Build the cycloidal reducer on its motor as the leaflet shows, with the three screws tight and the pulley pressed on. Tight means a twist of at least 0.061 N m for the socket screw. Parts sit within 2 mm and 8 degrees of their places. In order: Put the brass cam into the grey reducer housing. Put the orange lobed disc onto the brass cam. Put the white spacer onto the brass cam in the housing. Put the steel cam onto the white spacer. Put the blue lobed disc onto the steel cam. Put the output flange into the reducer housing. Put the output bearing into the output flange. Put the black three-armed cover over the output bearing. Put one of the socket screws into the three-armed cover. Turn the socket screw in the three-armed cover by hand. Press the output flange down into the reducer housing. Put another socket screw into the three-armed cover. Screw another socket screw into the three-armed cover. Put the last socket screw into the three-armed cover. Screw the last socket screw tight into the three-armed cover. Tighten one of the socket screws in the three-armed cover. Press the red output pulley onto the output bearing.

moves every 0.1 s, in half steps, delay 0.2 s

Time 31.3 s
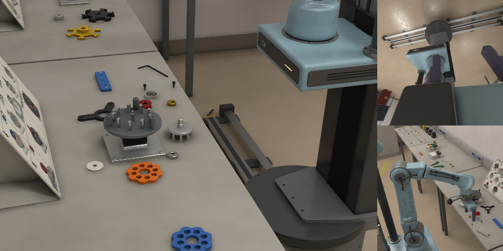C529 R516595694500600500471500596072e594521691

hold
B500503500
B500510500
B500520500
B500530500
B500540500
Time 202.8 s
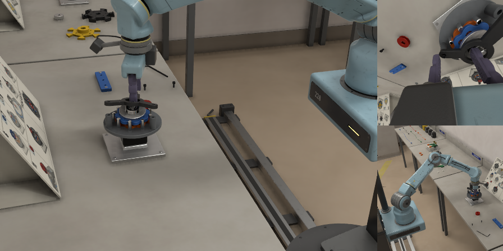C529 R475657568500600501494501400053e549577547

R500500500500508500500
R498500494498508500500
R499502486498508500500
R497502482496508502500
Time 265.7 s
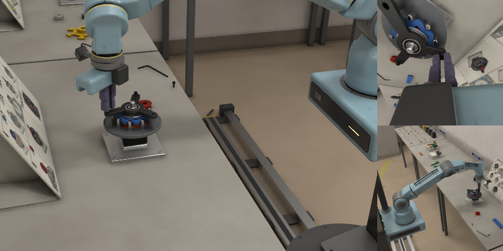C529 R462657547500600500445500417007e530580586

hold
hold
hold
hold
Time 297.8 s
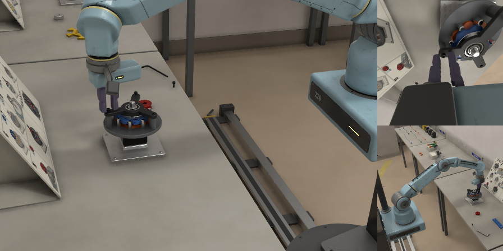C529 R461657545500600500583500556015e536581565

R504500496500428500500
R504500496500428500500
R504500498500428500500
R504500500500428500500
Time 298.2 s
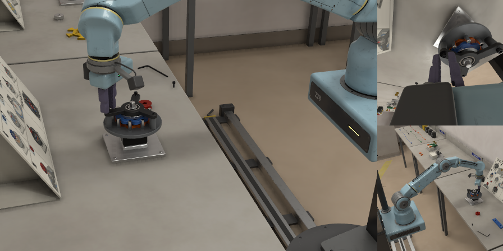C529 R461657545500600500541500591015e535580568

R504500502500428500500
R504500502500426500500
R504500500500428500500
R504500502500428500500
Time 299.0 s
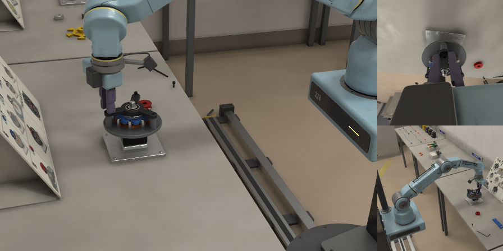C529 R463657545500600500436500576015e534578575

R502500504498428500500
R502500504498428500500
R500500504500428500500
R500500504500428500500
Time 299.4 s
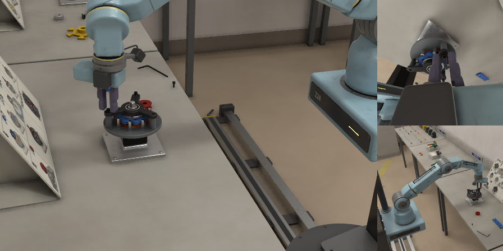C529 R464657546500600500405500531015e533577578

R498500504500426500500
R498500506500428500500
R498500504500428500500
R498502504500428500500
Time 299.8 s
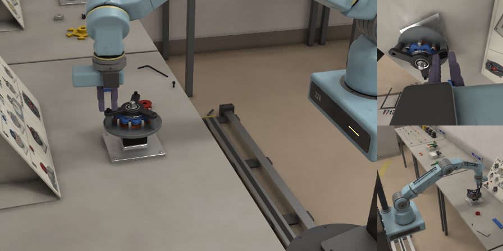C529 R463657547501600500403501476015e531578582

R498502504500428500500
R498500504498434500500
R496500500498458500500
R496500496
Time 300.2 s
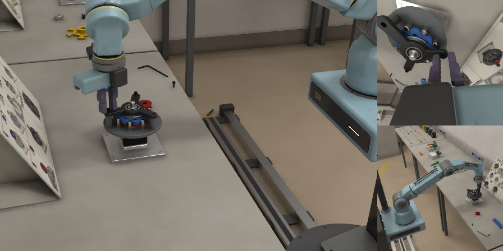C529 R463658548500600500435501424015e530579586

hold
hold
R500500500500500500492
hold
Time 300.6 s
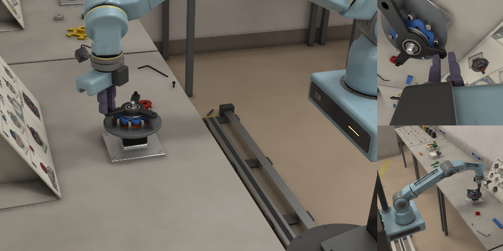C529 R462658548500600500445500416015e530580586

hold
hold
hold
R500500502500500500497
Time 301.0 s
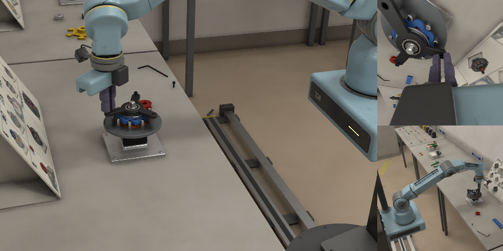C529 R462658547500600500445500416007e530580586

hold
hold
hold
hold
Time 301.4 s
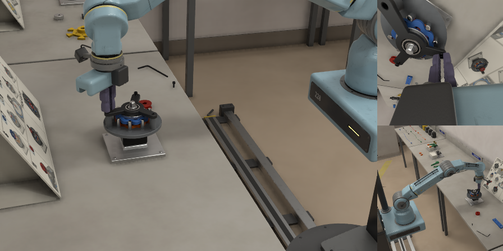C529 R462658547500600500445500416006e530580586

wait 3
R502500500502532500500
R502500500502562500500
R502500500500574500500
R502500498500574500500
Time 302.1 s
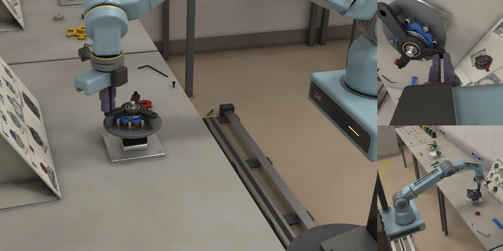C529 R462658547500600500432500426006e530580585

R502500498500574500500
R502500498500574500500
R502500498500574500500
R502500498500574500500e503498490
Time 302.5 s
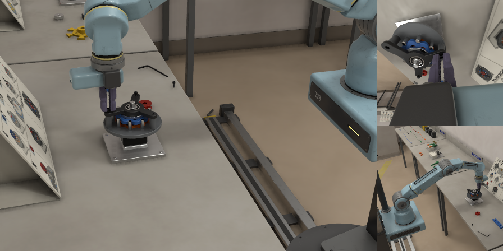C529 R463658547500600500404500473006e531578582

R502500498502572498500
R502498498500572498500
R502498498500574500500
R502498498500574500500
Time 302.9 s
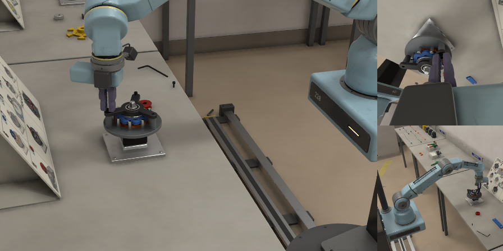C529 R463658547500600499406500535006e532578579

R502498498500574500500
R502498496500574498500
R502498496502574498500
R500500496502574498500
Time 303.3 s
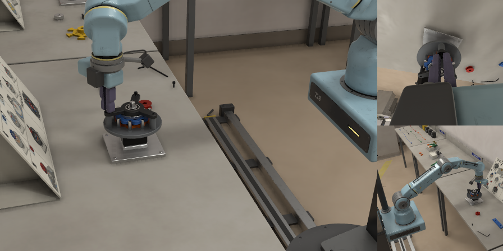C529 R462658546499600499434500575006e533578576

R500500496500574500500
R500500496500572500500
R500500496500572498500
R500500496498574500500
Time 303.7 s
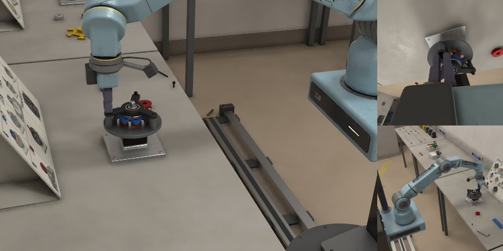C529 R462658546499600500484500599006e534578572

R500500496500574500500
R500500496500574498500
R498500496498572500500
R498500496498572500500
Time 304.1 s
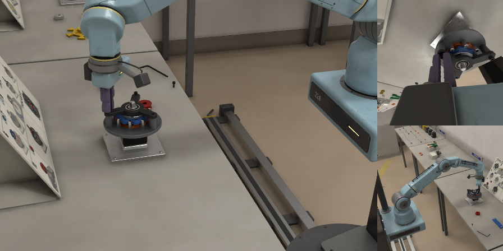C529 R462658546500600500545500589006e535579568

R498500498500572500500
R498500498500572500500
R498500498498574500500
R498498498498574500500
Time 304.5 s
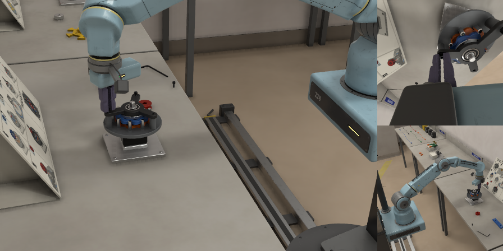C529 R461658546500600501581500558006e536580565

R498500498500574500500
R498500498500574500500
R498500498500572500500
R498498498498572502500
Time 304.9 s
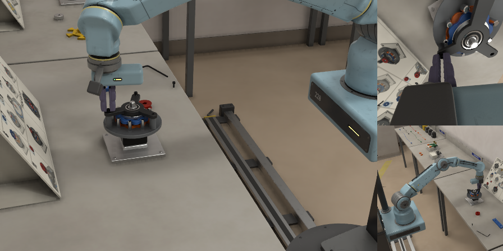C529 R461658547500600501600500499006e537582561

R500498498498574502500
R500498498500572500500
R500498498500572500500
R500498498500574502500
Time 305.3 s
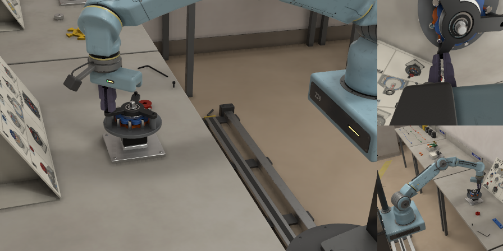C529 R461658547500600500588500452006e538583558

R500498500500572502500
R500498500500568502500
R500498498500542502500
hold
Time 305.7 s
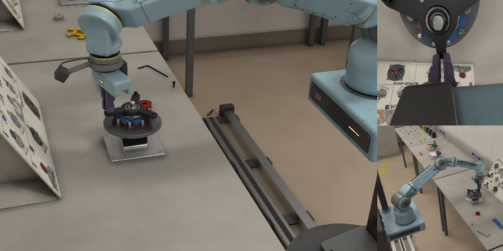C529 R461658547500600501544500410006e540585554

hold
R498498498498498500508
hold
R500500498500500500500
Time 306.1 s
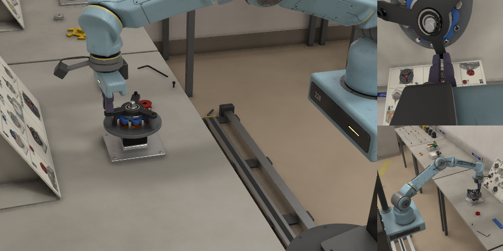C529 R461658547500600500538500408010e540585554

hold
hold
R500500502
R500500504500494500500
R498500502500468500500
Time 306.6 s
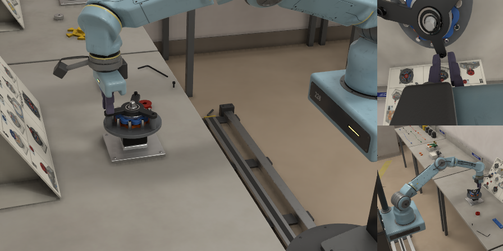C529 R461657547500600500538500408014e540585554

R496500500500442500500
R496500500500430500500
R496500498500428500500
R496498496500428500500
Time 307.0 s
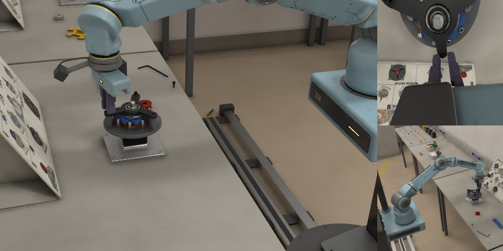C529 R461658548500600500564500423014e539584556

R498498496500426500500
R500500496500428500500
R500502496500428500500
R498500496500428500500
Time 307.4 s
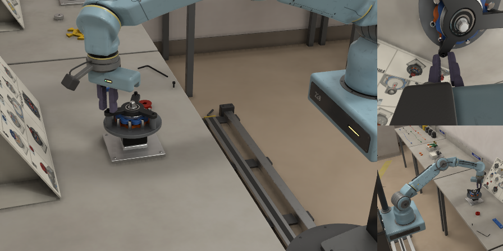C529 R460657547500600500595501469014e538583560

R500498496500428498500
R500500496500428498500
R502500496500426500500
R502500498500428500500
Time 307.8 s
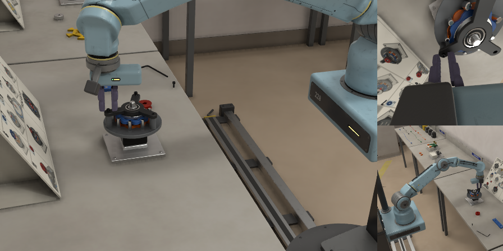C529 R460657546500600500597500524014e536582563

R502500498500428500500
R502500496500428500500
R502498496500428500500
R504500496500426500500
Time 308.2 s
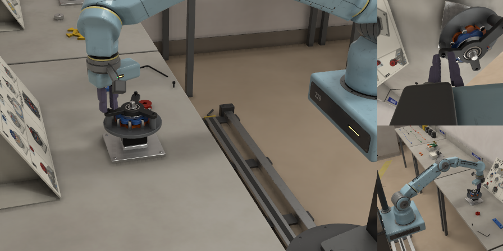C529 R461658545500600500570500572014e535581566

R504502498500430500500
R504500500500428500500
R504500500500428500500
R504500500500428500500
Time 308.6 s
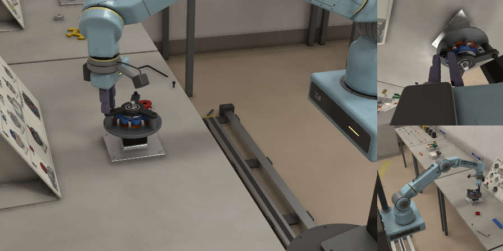C529 R462658545500600500528500596014e535580569

R504498500500428500500
R506498500500428500500
R506500502500428500500
R504502502500428500500
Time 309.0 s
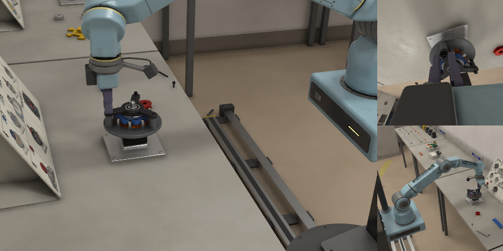C529 R462657545500600500472500596014e534579572

R502500504500428500500
R502500504500428500500
R502500504500426500500
R502502504500426500500
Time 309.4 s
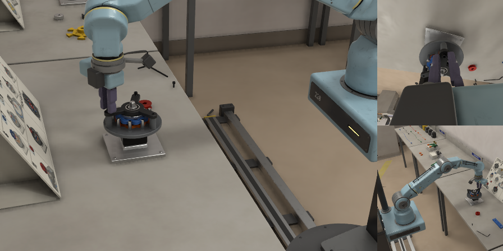C529 R463657546500600500422500562014e533578576

R502500504498428500500
R502500504498428500500
R500500504500428500500
R498500504500428500500
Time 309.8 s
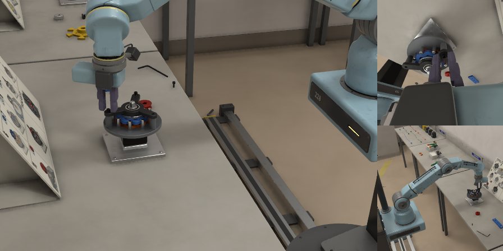C529 R464657547500600500401501510014e532577580

R498500506500428500500
R498500506500428500500
R498500504500426500500
R498500502500428500500
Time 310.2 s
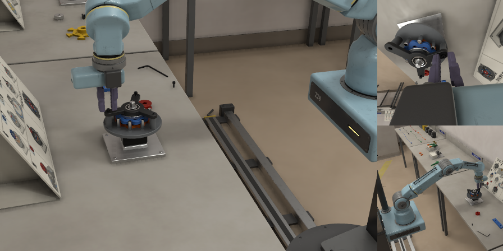C529 R463657547500600500407500463014e531578583

R496500502500434500500
R496500498498458500500
R496500496
hold
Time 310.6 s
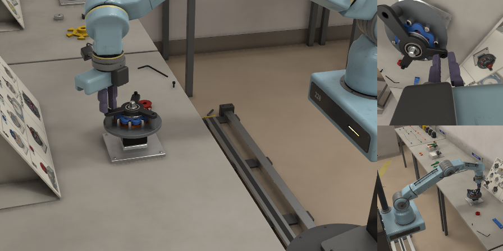C529 R463657548500600501440501420014e530579586

hold
R500500500500500500493
hold
hold
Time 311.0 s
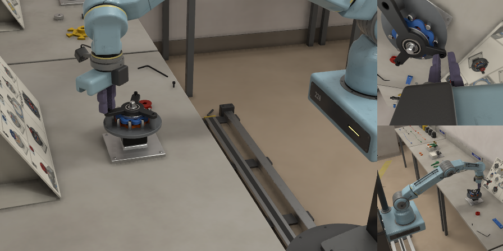C529 R462657548500600500445500416014e530580586

R500500500500502500497
hold
R500500500
hold
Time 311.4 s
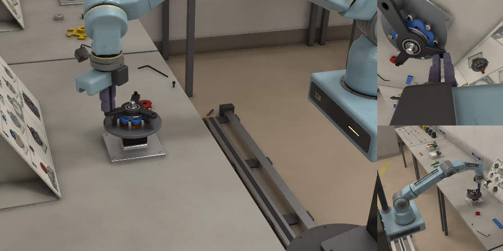C529 R462657547500600500445500417006e530580586

hold
hold
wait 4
R500500500500530500500
R502500498500562500500
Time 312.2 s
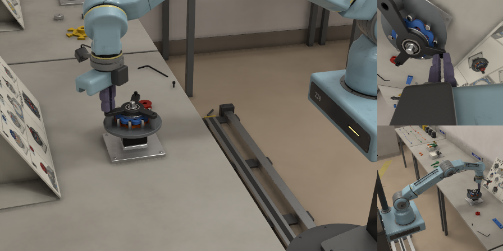C529 R462657547500600500445500417006e530580586

R502500498502572500500
R502500498502572500500
R502500498500572500500
R502500498500572500500e504496494
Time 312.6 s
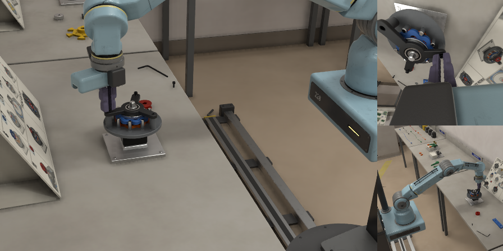C529 R462657547500600500418500442006e530579584

R502500498500572500500
R502498496500574500500
R502500496500574500500
R502500496500572500500
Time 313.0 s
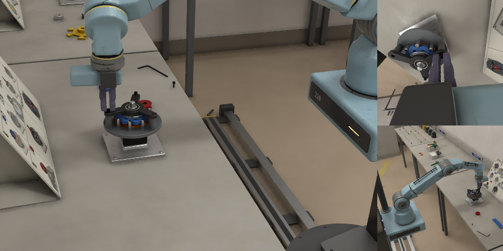C529 R463657547500600500400500494006e531578582

R502500496500572498500
R500500496500572498500
R500500496500572500500
R500500496502572500500
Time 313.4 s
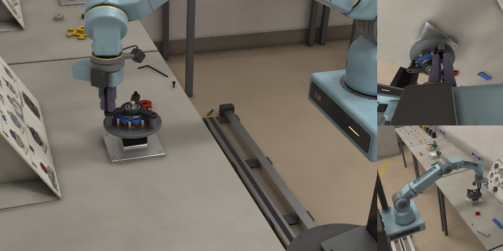C529 R463657546500600499416500555006e533578577

R500500496500572498500
R500498496500572498500
R500498496500570500500
R500498496500572500500
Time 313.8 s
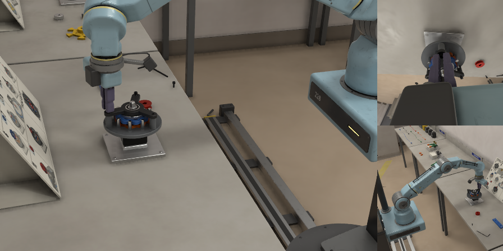C529 R462657546500600500458500591006e534578573

R500498496500574500500
R500498496500574500500
R498498496500572500500
R498498496498572500500
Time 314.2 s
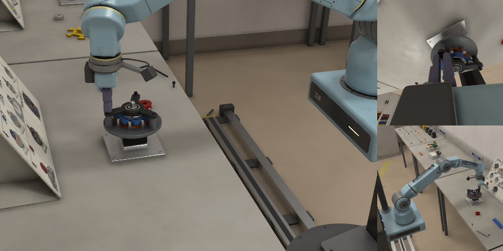C529 R462657546500600500512500599006e535579570

R498498498498572500500
R498498498500572500500
R498498498500572500500
R498500498498572500500
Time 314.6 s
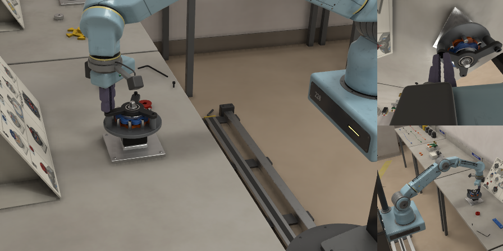C529 R461657546500600500557500582006e536579567

R500500498498572500500
R500500498500572500500
R500500500500572500500
R500500500498572500500
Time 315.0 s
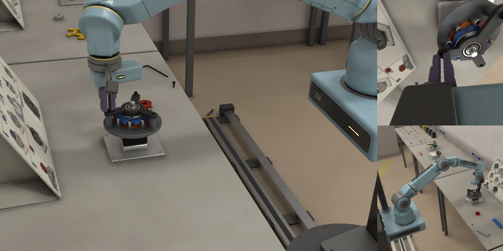C529 R461657546500600500594500533006e537581563

R500500500498574500500
R500500500500572500500
R500500500500572500500
R500500500500572500500
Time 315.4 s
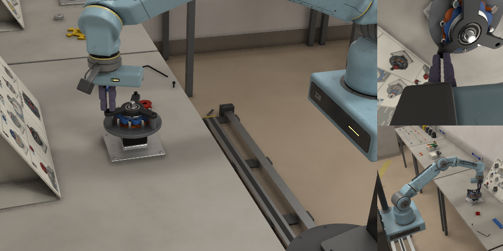C529 R461658547500600500598500478006e538582559

R500500502500574500500
R500500500500572500500
R500500500500572502500
R500500500500566502500
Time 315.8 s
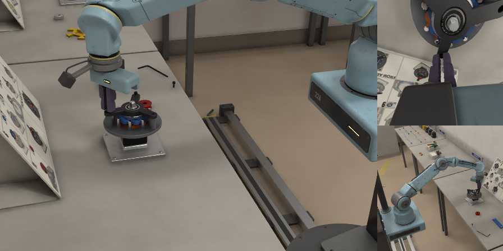C529 R461658547500600500576500435006e539584557

R500500500500542500500
hold
hold
hold
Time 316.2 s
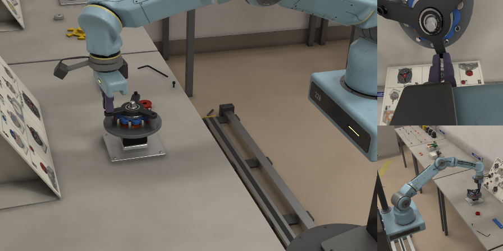C529 R462658547501600500538500408006e540585554

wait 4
R500500500500500502508
hold
hold
hold
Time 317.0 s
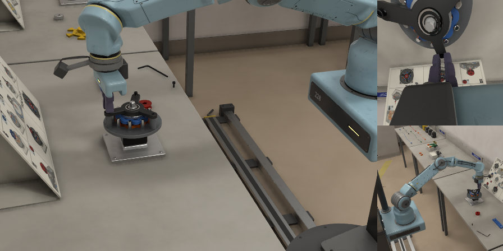C529 R461658547500600501538501407014e540585554

hold
R498500502
R498502504500496500500
R496502504500472500500
R496500500500442500500
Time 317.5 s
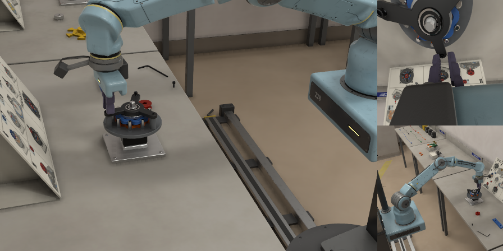C529 R461657548500600500538501408014e540585554

R496500498500428500500
R496500496500426500500
R496500498500428498500
R498500498500428498500
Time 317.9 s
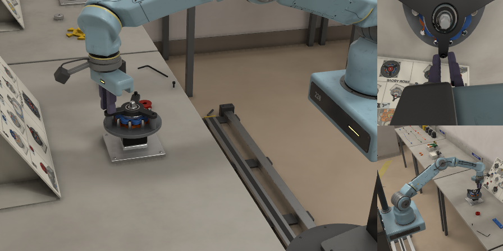C529 R461658548499600500569501427014e539584556

R500500496500428500500
R500500494500428500500
R500500496500428500500
R498500496500428500500
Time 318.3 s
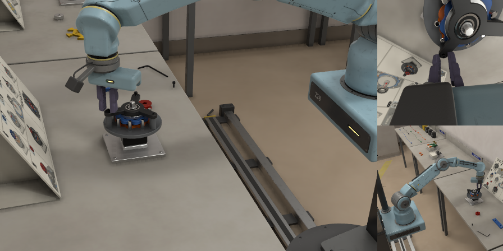C529 R460658547500600500598500481014e537583561

R500500496500428500500
R502502496500428500500
R502500498500428500500
R504498496500428500500
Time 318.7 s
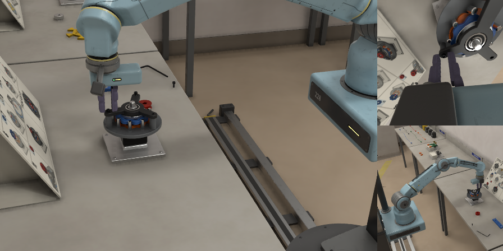C529 R460658546500600500593500536014e536582564

R504500496500428500500
R504500496500428500500
R502500496500428500500
R504500498500426500500
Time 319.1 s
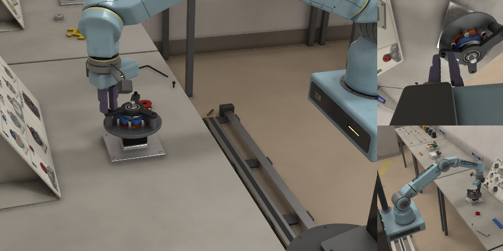C529 R461658545500600500565501576014e536580566

R504500500500428500500
R504498500500428500500
R504498500500428500500
R504500500500428500500
